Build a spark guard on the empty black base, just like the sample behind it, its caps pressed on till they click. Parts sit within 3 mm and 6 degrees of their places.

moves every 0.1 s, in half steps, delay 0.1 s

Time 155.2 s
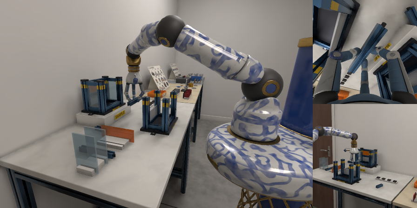C516 R471554460499600500405499530027t500480646i520511646m480510646e513481392

R522400491
R525410491
R539438487
R551466482500502500500
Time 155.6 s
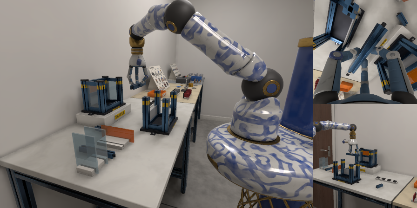C516 R477534459499600501405499531027t500480646i520511646m480510646e519471389

R554500479
R548528481e513482467
R530544489e498500477
R513546494
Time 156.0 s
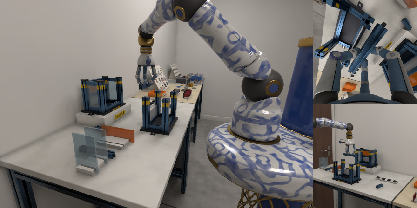C516 R487536454498600501405498532027t500480646i519511646m480510646e524464382

R504530499
hold
hold
hold
hold
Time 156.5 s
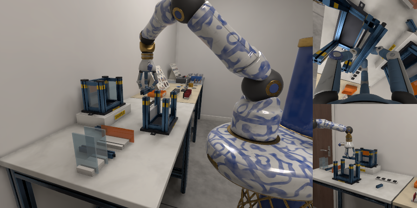C516 R488541454499600501405499531027t500480646i519511646m480510646e523465381

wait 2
R512500511501500501500
R527502521504498502500
R530502524504496502500
R524500518
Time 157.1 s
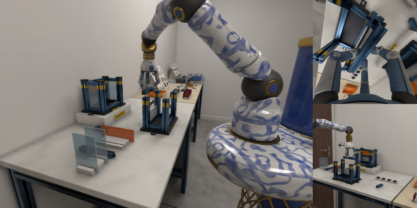C516 R491542456498600502405498531027t500480646i519511646m480510646e524464382

R514502509503498500500
R505504503
R500506500501500499500
R499508501501502499500
